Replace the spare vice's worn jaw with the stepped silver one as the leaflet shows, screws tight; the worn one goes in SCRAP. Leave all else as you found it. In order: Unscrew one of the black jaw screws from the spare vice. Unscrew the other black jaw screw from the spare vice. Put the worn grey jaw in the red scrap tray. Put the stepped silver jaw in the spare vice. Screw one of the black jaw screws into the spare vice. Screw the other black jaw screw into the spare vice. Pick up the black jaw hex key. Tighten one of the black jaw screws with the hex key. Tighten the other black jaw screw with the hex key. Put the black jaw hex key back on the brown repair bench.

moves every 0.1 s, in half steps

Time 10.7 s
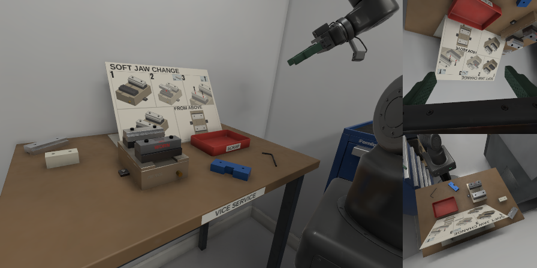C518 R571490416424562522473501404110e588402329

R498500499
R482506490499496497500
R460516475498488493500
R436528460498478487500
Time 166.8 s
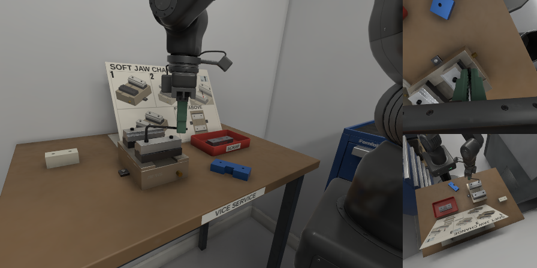C518 R492535359501600500509500400003e546409327

R503498486499520502500
hold
hold
R502500501500500500500
hold
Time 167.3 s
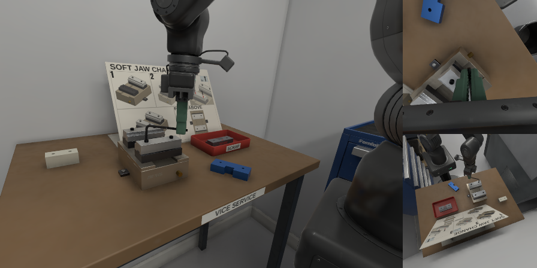C518 R492535358500600500500500400003e546409326

R502496501
R501492503502494501500
R499492521502468501500
R495496543500438500500
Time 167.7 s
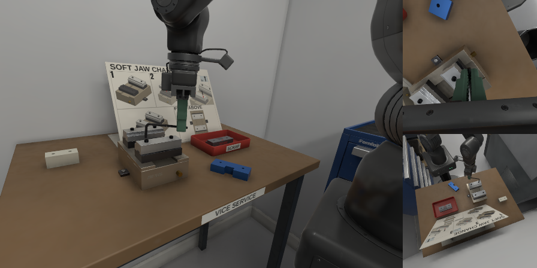C518 R492534361500600500516500401003e547408327

R487498555500420500500
R476498555500412500500
R467496550501408498500
R459496545501406498500
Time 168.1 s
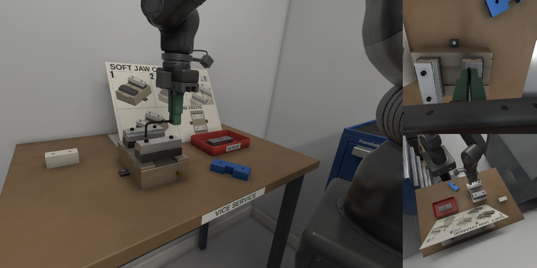C518 R486534372501600500573499431003e542411332

R449498537500402500500
R441498528499400502500
R437498516499398502500
R435498505502398501500
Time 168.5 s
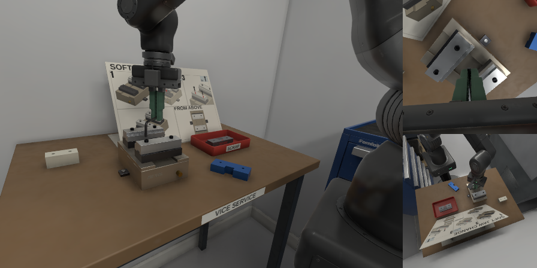C518 R474534377500600500599500489003e533416336

R435498492502398501500
R436498477500398500500
R442498467499398502500
R450500457500400500500
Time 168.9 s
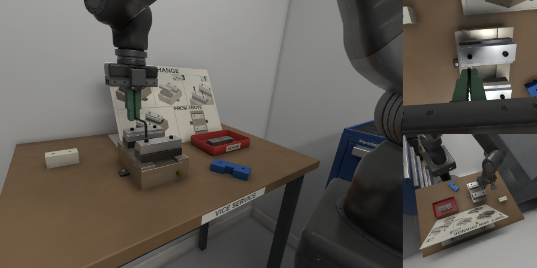C518 R459534372500600500574500567003e525421335

R460500450500402500500
R469502444500404500500
R480500442499406502500
R492498440497410501500
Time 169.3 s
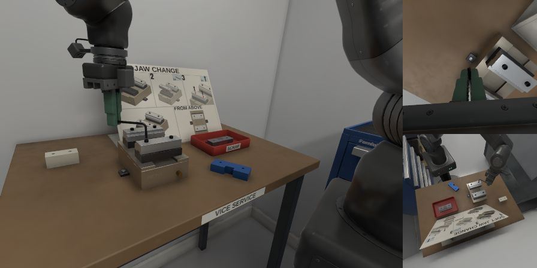C518 R453534360500600500512500599003e522422329

R504498442498414499500
R510500448500424500500
R509500469500452500500
hold
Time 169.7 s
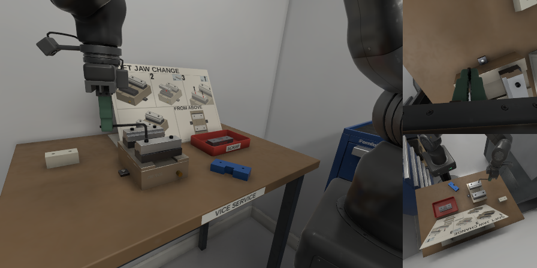C518 R454534351500600500468500595003e523420325

hold
hold
R503502499
R504504499
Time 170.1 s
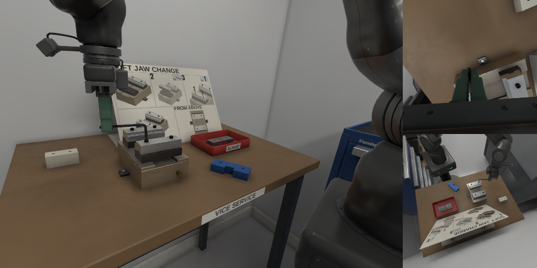C518 R454535351500600500468500595003e523421325

R504504501
R504504501
R502504501500502500500
R501506503500504500500
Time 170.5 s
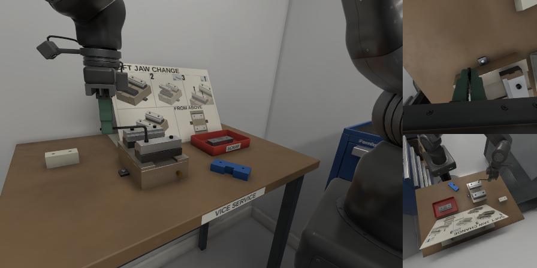C518 R453536352501600500469500595003e522421325

R502506507499508502500
R501504509499514502500
R502502511500516500500
R502502511500518500500
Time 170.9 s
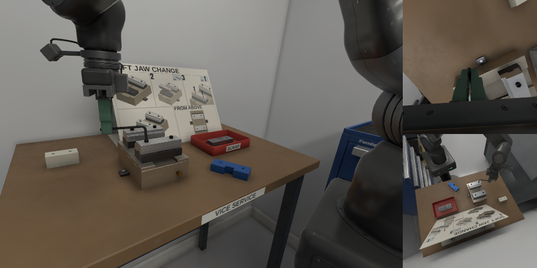C518 R453536353501600500478500598003e521422326

R502502513499518502500
R502502511499516502500
R504500512500516500500
R504498512502518501500
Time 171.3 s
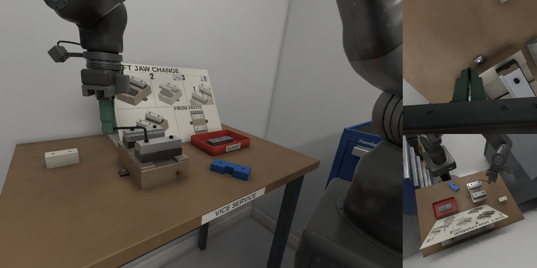C518 R452537355500600500490500600003e521422327

R505498517502522501500
R503500520500526500500
R504500518501520498500
hold
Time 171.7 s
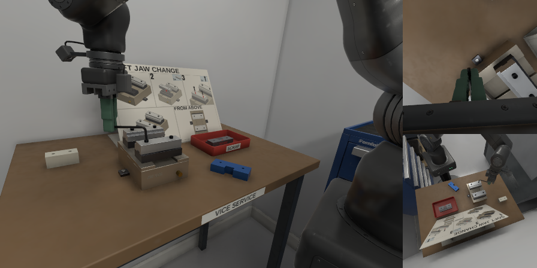C518 R452536357499600499502501600004e521423328

R504502508503506499500
R504502508
R503502510503508499500
R505502523501526498500
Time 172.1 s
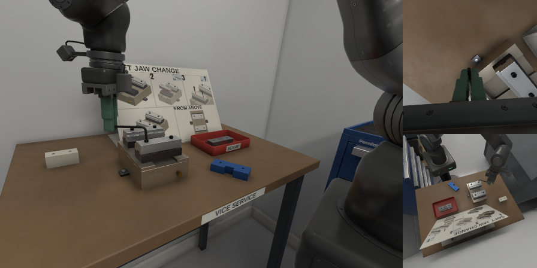C518 R452536358499600500505500600004e521422328

R508502537501546498500
R513502543501556498500
R515504541503556497500
R520504541503556497500
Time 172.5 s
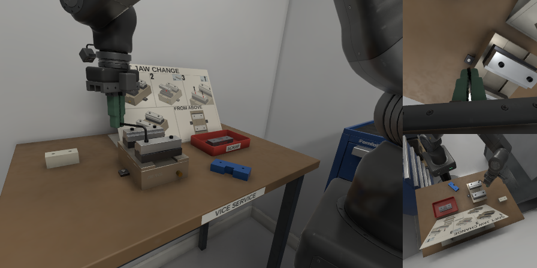C518 R454536365499600499540501592004e521423331

R524504540503558499500
R528504540501560498500
R532504537501558496500
R535504534501558496500
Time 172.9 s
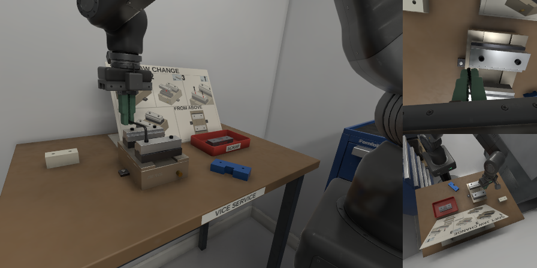C518 R458536371499600499571501570004e523422334

R538504530501558496500
R541506527501558496500
R542506525501560496500
R546506520501560496500
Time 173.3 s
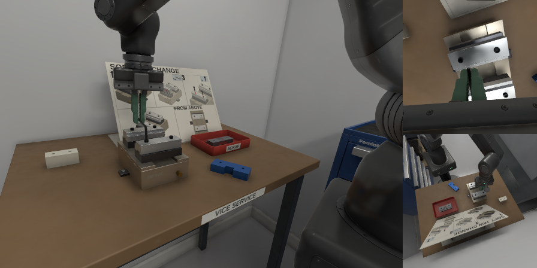C518 R464536375498600500593502538004e526420336

R547506517501558496500
R546506514499552496500
R543508509499546496500
R540508506499542496500
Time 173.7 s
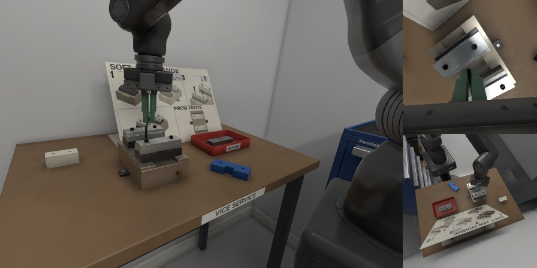C518 R470536377498600501600502507004e530418337

R541508504499542496500
R542508502498542495500
R540508499498540495500
R534508499498528493500
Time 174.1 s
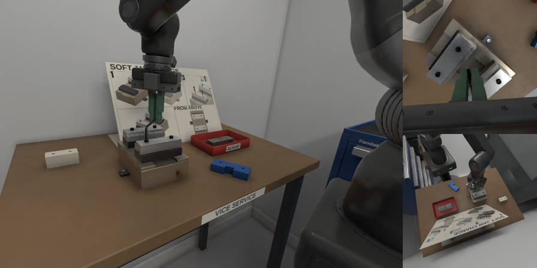C518 R473535377497600501599503485005e533416336

hold
hold
R528506499498520495500
R535504497498528495500
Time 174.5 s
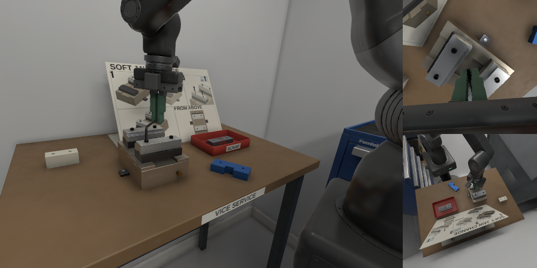C518 R475535377498600501597502476005e534416336

R531502496498524495500
R524502498
hold
hold
R527502497498518495500
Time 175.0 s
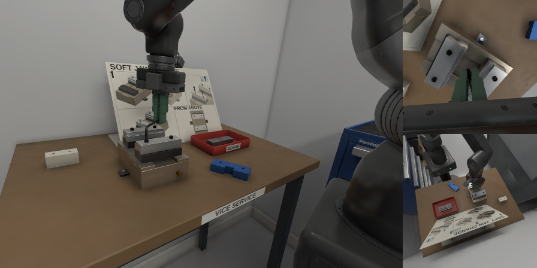C518 R476535377498600501596502471005e535415336

R534502495498528495500
R532502494499524496500
hold
hold
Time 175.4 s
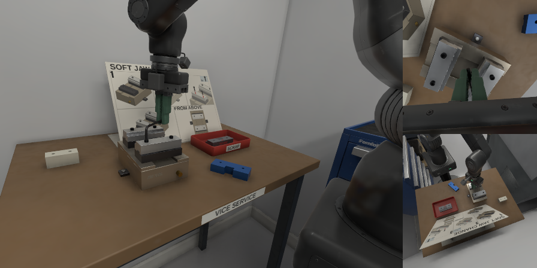C518 R478535376498600501592502462005e536414335

hold
R525502494498518495500
R533502490498528495500
R531502492498524495500
hold
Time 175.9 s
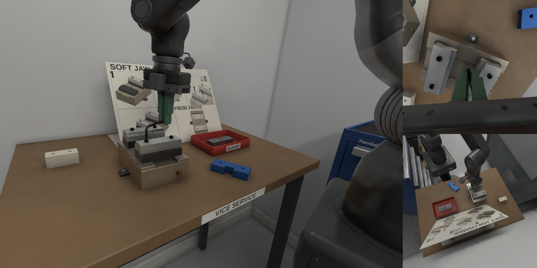C518 R480535376498600501588503453005e537414335

R521502495
hold
R521502495498508495500
R527502490498518495500
R532502488498528495500
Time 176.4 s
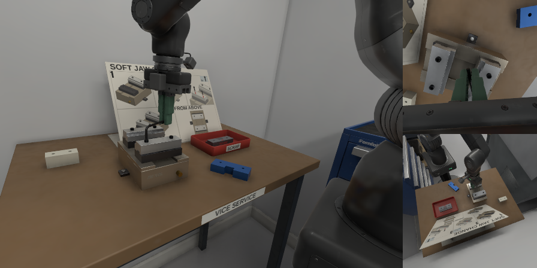C518 R480535375498600501586503450005e538413334

R530502487498524495500
hold
hold
R530504487496518494500
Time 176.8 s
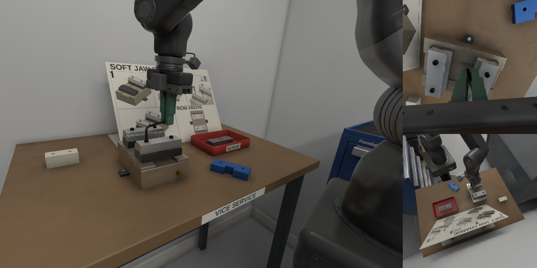C518 R481535375497600502582503443006e539413334

R534504482496528494500
R536504481494524492500
R536504483494514492500
hold
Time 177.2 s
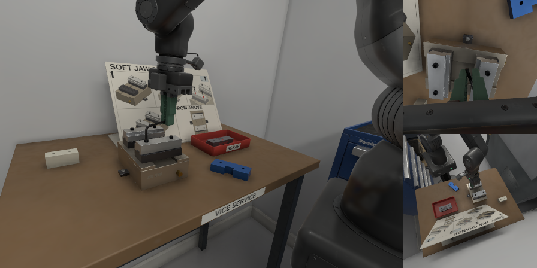C518 R481535375496600503576505435008e540412333

hold
R527504488493494489500
R518504496493480489500
R511504500495472490500
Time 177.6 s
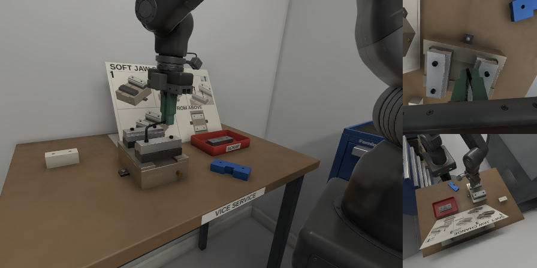C518 R481535375497600502582503443006e539413334

R502504505498472493500
R494504506498472495500
R488504509497472497500
R491502507499482497500
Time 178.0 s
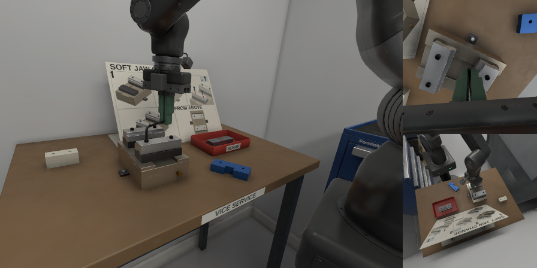C518 R480536376499600500593500463004e536415336

R496498505
R501492503
R502486501
R502478501
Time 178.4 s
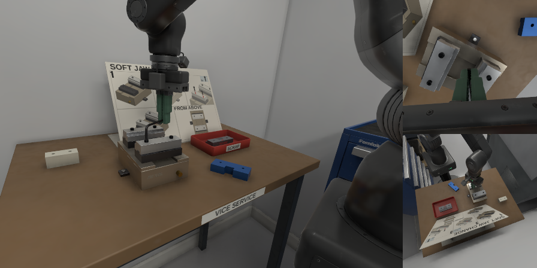C518 R479535376501600500594499465003e536415336

R506472500
R527470503497510501500
R551472505491522501500
R582482508485542501500
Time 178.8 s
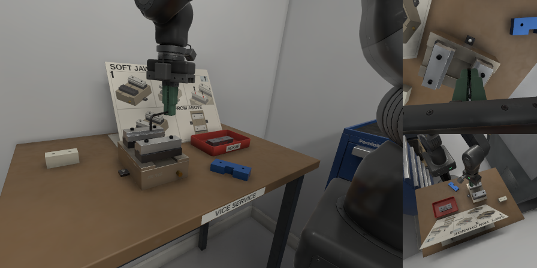C518 R484529377500600497591499458003e542412335

R602492511478562501500
R611498510474578501500
R607498510471586503500
R600498510471588503500
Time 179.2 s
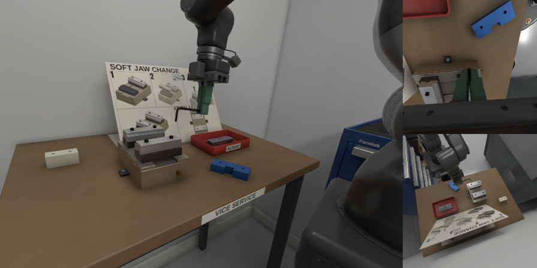C518 R506528379492598481556489418003e555408338

R592496509473590503500
R588498510473590503500
R583502510473590503500
R580510513473590503500
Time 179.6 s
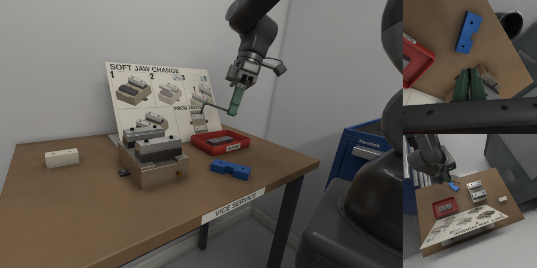C518 R525528382473592473494471405003e567405339

R578518515475588504500
R578530515475588504500
R576540514475590504500
R575550516475590504500
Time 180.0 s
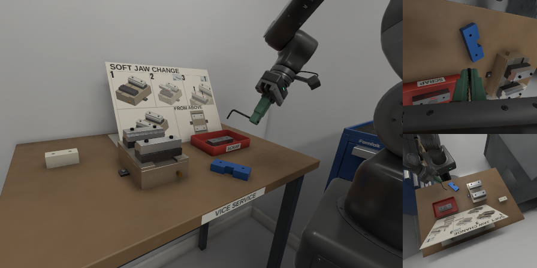C518 R541534385453586481440453435003e574406345

R579558517475588504500
R583564519477584505500
R581568518480576503500
R561570513484554503500
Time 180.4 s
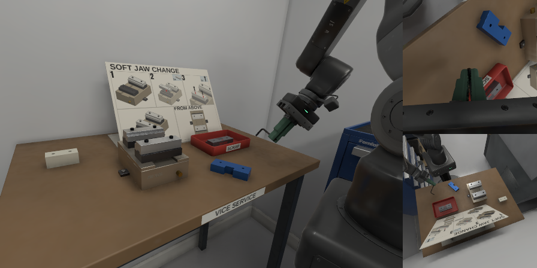C518 R557546389444583497419444485003e583411360

R538570507491532501500
R518558502498514499500
R504540499500504500500
R499520497
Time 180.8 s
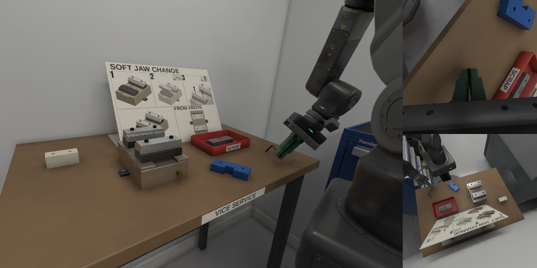C518 R564560391443582504418442506003e588419375

hold
R501500498
hold
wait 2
R496498499
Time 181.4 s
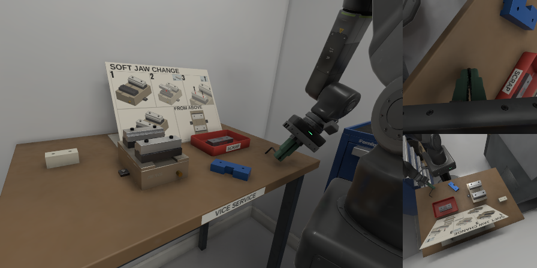C518 R564561391443582504418442505003e589420376

R494498498
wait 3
R499500497500500500510
R499500497500500500508
hold
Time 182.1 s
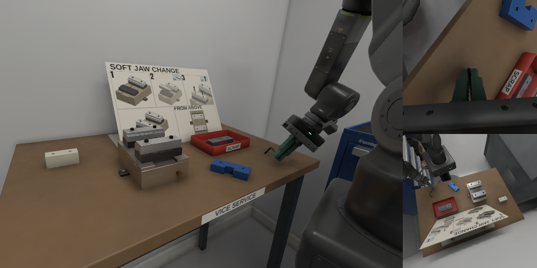C518 R563561391443582504418442506003e588420376

hold
hold
hold
hold
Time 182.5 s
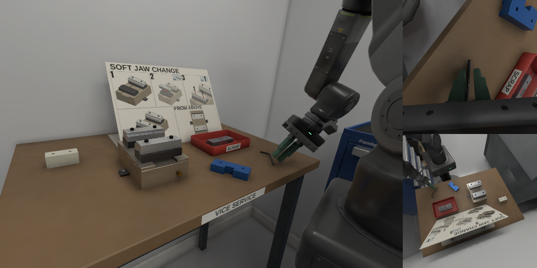C518 R563561391443582504418442506011e588420376

hold
hold
hold
R501490498500500500540
R503480497501500498540
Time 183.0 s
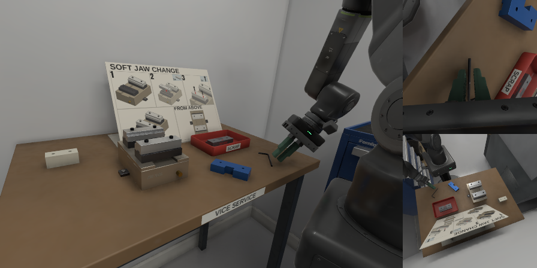C518 R563560391443582504418442506011e588419376

R508464496501500498540
R509448499501496496540
R508428507507478487540
R506418519513462475540
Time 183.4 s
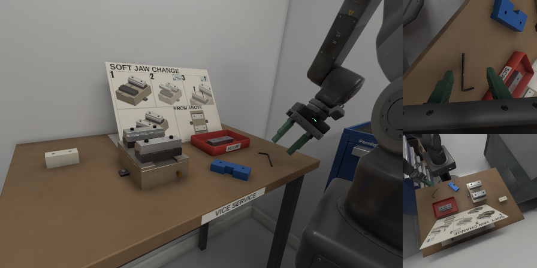C518 R565550391446584502416446499060e586411361

R499426532518456468540
R495442543521456465529
R493452549525456464500
R493454550529458466500
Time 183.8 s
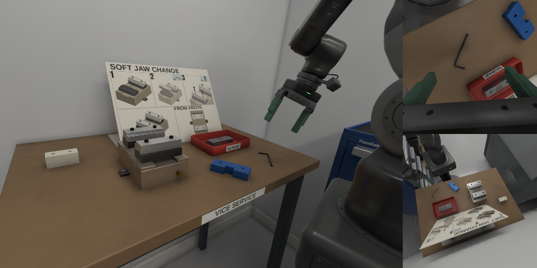C518 R565536400468595501411471464110e579405344

R490454554534462470500
R489452555538464471500
R488448559539466474500
R487446561538470475500
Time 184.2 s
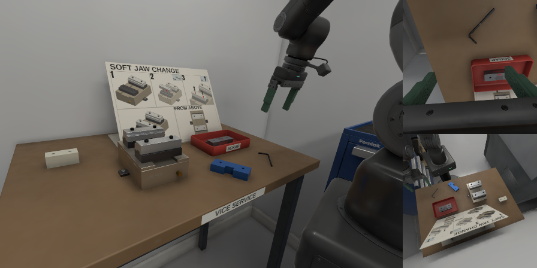C518 R563526412487597521422503437110e577403335

R487452555531478483500
R490462541522484491500
R494478523512492496500
R497492508505498498500
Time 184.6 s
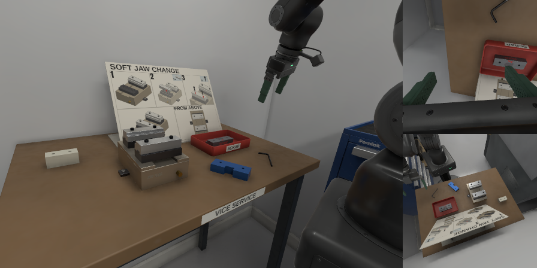C518 R561518421492593536432521430110e578402331

hold
hold
hold
R501500498
R503502499
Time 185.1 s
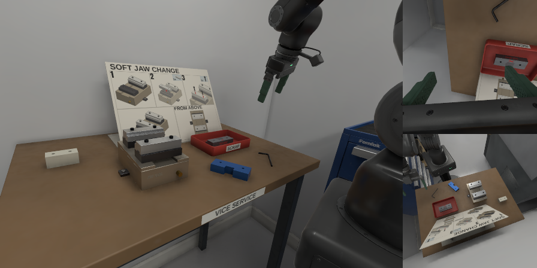C518 R561518421492593536432522430110e578402331

hold
hold
hold
hold
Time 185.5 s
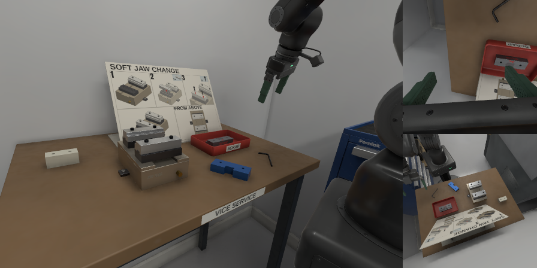C518 R561518421492593536432522430110e578402332

hold
hold
hold
hold
